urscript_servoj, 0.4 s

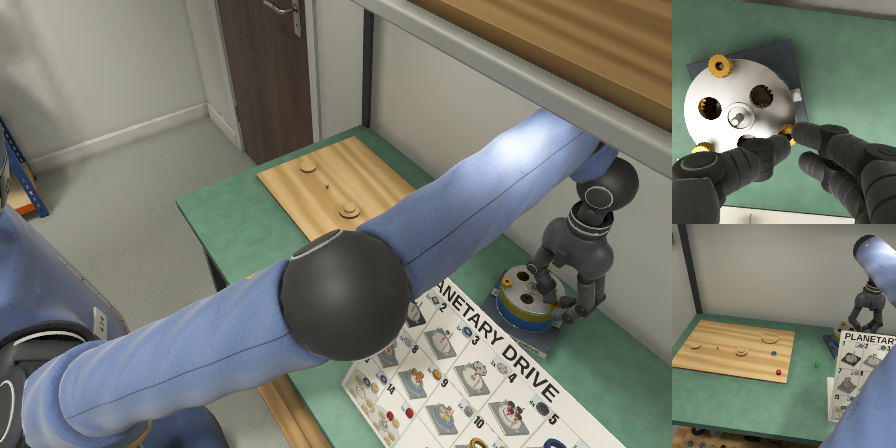R joints 138 30 -146 70 -81 45 -163, 875 -467 118, 0 0 -100, 11 -99 0, 3, tips 0 -6 174, 15 16 174, -15 25 178. Torso joints 341. Base. Camera 293 -747 844, 34 62 -71, 87 -49 -2
servoj([2.4003, 0.5250, -2.5410, 1.2178, -1.4120, 0.7933, -2.8505])
rq_move(249)
set_thumb([0.000, -0.006, 0.174])
set_index([0.015, 0.016, 0.174])
set_middle([-0.015, 0.025, 0.178])
set_torso([0.341])
set_base([0.000, 0.000, 0.0000])

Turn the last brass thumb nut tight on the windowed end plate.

servoj([2.3695, 0.5347, -2.4825, 1.1903, -1.4633, 0.7615, -2.0925])
rq_move(255)
set_thumb([0.000, -0.001, 0.172])
set_index([0.015, 0.007, 0.170])
set_middle([-0.015, 0.024, 0.178])
set_base([0.000, 0.000, -0.0002])
